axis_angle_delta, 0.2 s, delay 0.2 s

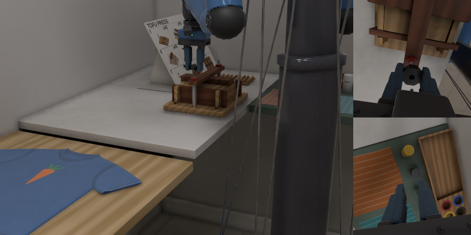R 346 -288 238, 28 -7 -96, 60 -77 23, 22. L 240 198 162, 0 0 -100, -71 -71 0, 31. Base. Camera -1214 757 506, 90 -31 -32, -33 -94 -1

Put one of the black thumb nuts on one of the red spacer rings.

right position: 0.0 0.0 0.0
left position: 0.1 0.0 -0.2; rotation: -0.30 -0.95 -0.02 0.1; gripper: 0.0
base: 0.0 0.0 0.0
